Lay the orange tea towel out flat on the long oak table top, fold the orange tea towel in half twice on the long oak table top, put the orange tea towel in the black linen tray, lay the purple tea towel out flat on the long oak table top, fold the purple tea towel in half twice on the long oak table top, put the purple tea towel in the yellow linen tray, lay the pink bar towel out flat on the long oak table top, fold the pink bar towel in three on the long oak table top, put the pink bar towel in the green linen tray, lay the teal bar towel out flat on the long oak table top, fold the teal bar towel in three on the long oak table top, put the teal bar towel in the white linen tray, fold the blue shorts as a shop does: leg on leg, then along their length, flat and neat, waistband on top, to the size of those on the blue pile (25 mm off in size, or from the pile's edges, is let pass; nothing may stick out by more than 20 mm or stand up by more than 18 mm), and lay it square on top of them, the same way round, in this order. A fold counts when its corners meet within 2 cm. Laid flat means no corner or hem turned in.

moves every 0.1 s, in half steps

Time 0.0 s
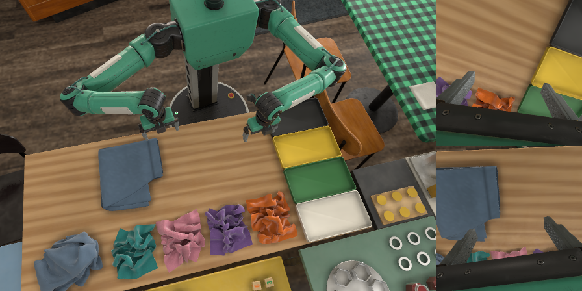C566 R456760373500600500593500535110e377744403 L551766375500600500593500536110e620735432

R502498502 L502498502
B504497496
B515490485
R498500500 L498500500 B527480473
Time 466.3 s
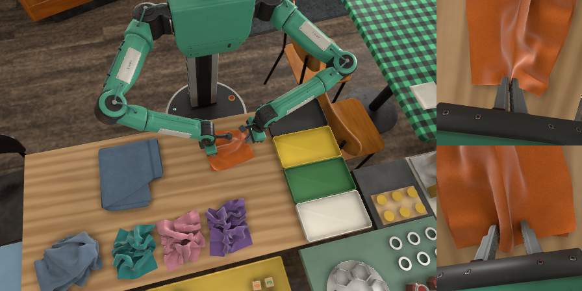C566 R506824382513599503521500402037e416726382 L545813391475597494477500597004e636741443

hold
R498510502500500500496
hold
R498510502500500500496
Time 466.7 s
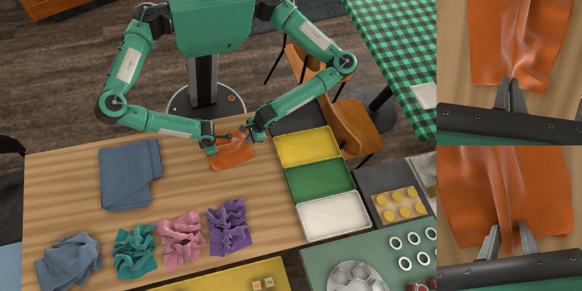C566 R505824382513599503521500402031e416726382 L545813391475597494477500597004e636741443

hold
R498510502500500500496
hold
R498510502502500500496
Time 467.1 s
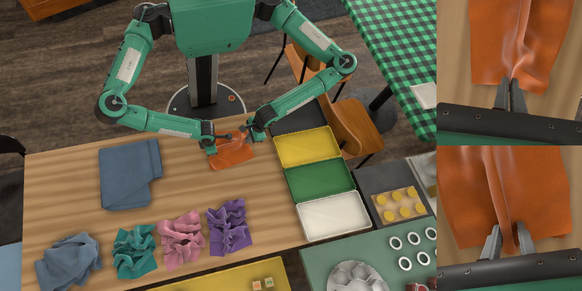C566 R505824382513599503521500402025e416726382 L545813391475597494477500597004e636741443

hold
R498510502500500500496
hold
R498510504500500500496
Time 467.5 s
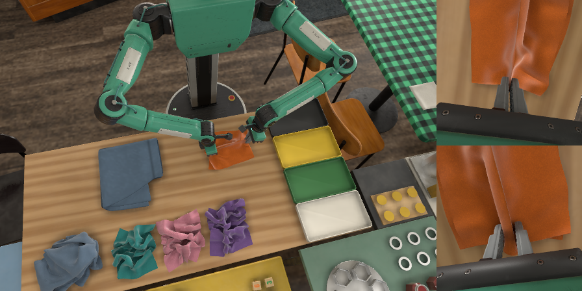C566 R506824382513599503521500402019e416726382 L545813391475597494477500597004e636741443

hold
R498510504500500500496
hold
R498510502502500500496
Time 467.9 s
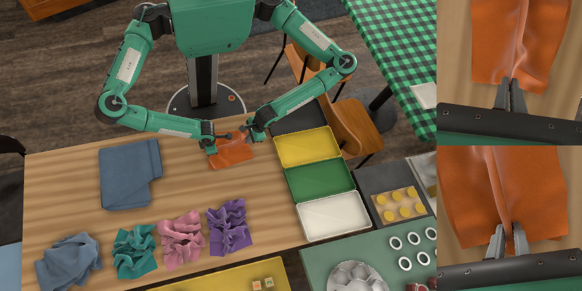C566 R506824382514599503521500402014e416726382 L545813391475597494477500597004e636741443

hold
R498510502500502502497
hold
R498510504500500500497
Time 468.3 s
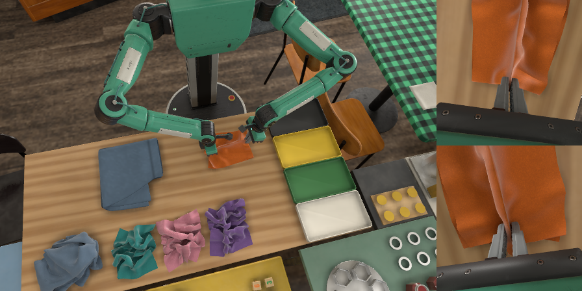C566 R506824382513599502520500402010e416726382 L545813391475597494477500597004e636741443

hold
R498510504502500500497
hold
hold
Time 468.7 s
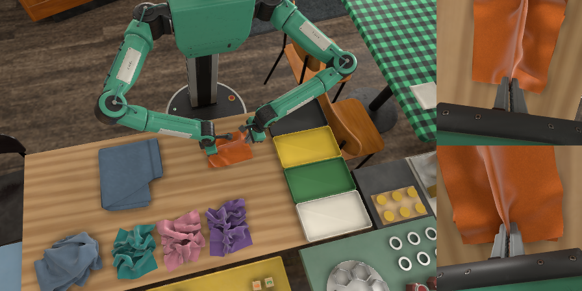C566 R506824382513599503521500402004e416726382 L545813391475597494477500597004e636741443

hold
hold
R498510504500500500506
R498510504500500500504
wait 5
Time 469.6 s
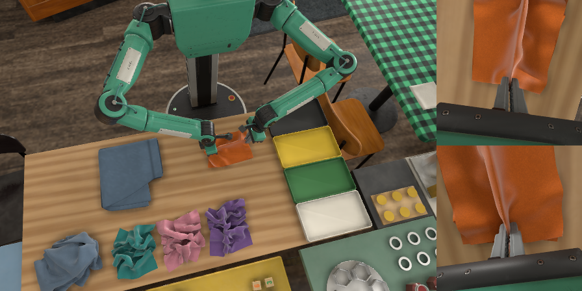C566 R506824382514599503521500402004e416726382 L545813391475597494477500597004e636741443

R494488503 L500488504500500496500
R489466505502498500500 L499478508501500494500
R488450503500496500500 L499472508503500492500
R487446505 L499472510503500494500
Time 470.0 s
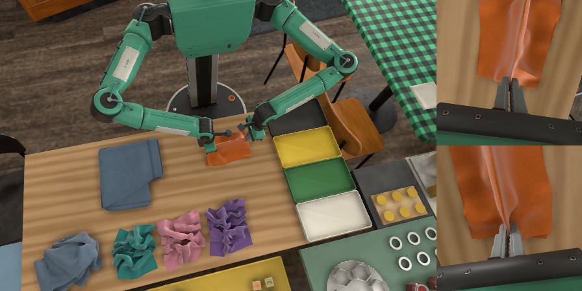C566 R504817382514599503523500403004e413723383 L545809391478598495477500597004e635739442

R487452513500498502500 L498470518502500496500
R486460521502498502500 L497470526
R486464523504500502500 L497468528504500498500
R484466524504500502500e483478506 L497466528
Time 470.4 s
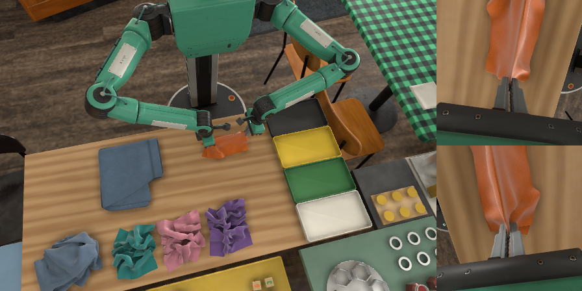C566 R502808387513599505523502403004e410718384 L544803396479598497477498597004e636736442

R483466526504500502500e485476507 L497466528504500500500e506482505
R483464528504500502500e485480507 L497466530504500500500
R483462526504500502500e485480507 L497464530504500498500
R481468528504500502500e487484507 L497470532506500499500
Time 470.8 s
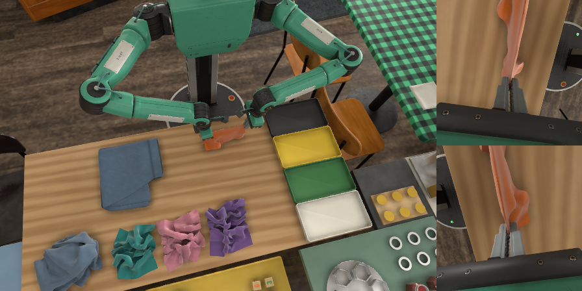C566 R500801392513599508523504403004e406713385 L542796402478598499477496597004e637732442

R481478534506500503500 L496480538508500501500
R480492544510500505500 L495494548510500501500
R481498550512500505500 L495500552510500499500
R483496549510500505500 L495498552512500499500
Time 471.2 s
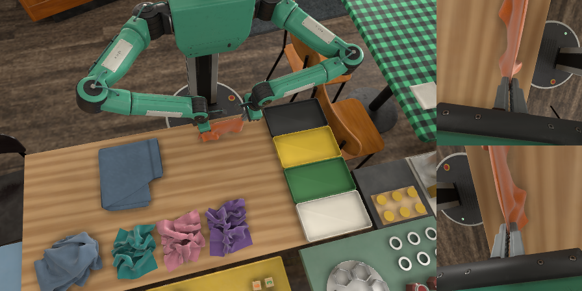C566 R497799402512598514523511403004e404712386 L540794411477597505477489597004e638732444

R483496551510500505500 L495498552512500501500
R481498550512500505500 L495500552512500501500
R481500550512500505500 L493500550512500499500
R483502547510500505500e498502500 L493498548510500499500
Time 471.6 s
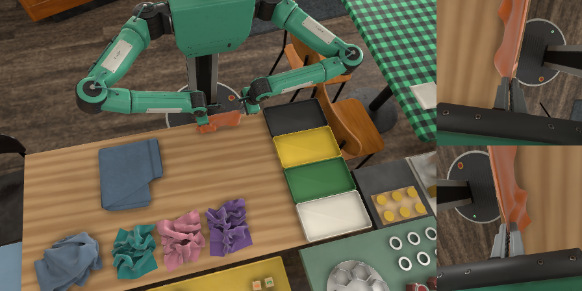C566 R495799412509597522523519405004e403714387 L538794421475596513477481596004e639733444

R487500529506500503500e500498502 L499498530
L503498514e502498500
L504498504502500498500
hold
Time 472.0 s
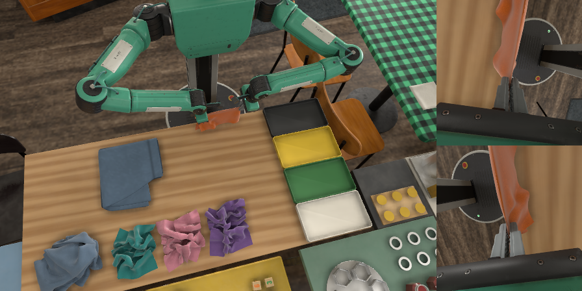C566 R494799414509597523523521405004e403713387 L537794423474596515477480595004e639733444

hold
R494500501
hold
hold
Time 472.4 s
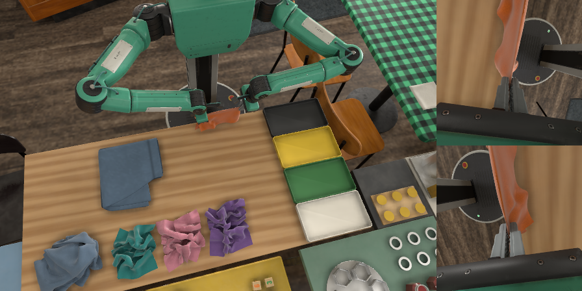C566 R494799414509597523523521405004e403713387 L537794423474596515477479595004e639734444

hold
hold
hold
hold
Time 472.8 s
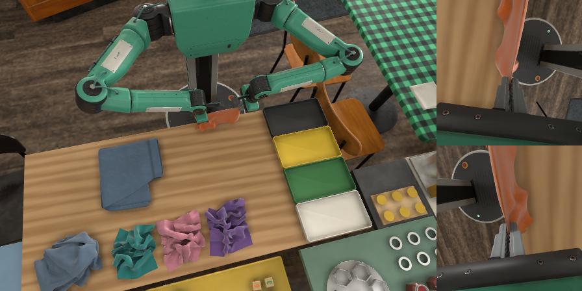C566 R494799414509597523523521405004e403713387 L537794423474596515477479595004e639734444

hold
hold
hold
hold
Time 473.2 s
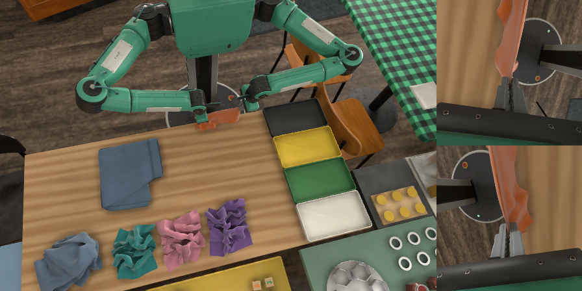C566 R494799414509597523523521405004e403713387 L537794423474596515477479595004e639734444

hold
hold
hold
hold
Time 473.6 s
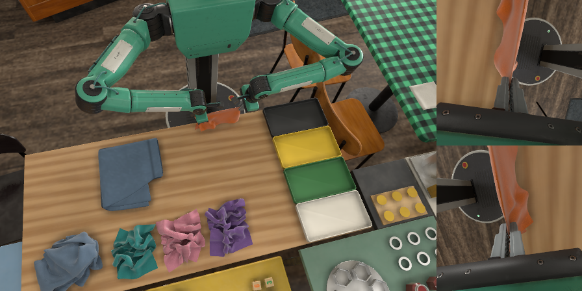C566 R494799414509597523523521405004e403713387 L537794423474596515477479595004e639734444

hold
hold
hold
hold
hold
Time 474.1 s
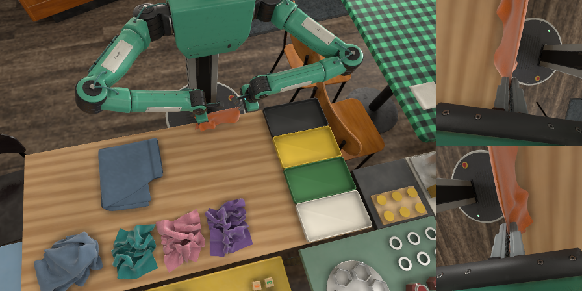C566 R494799414509597523523521405004e403713387 L537794423474596515477479595004e639734444

R490502523512500505500 L500502522512500501500
R485504547523500508500 L494506542524500504500
R483504555527500509500 L491506549528500505500
R482502557527500509500 L489504551528502505500
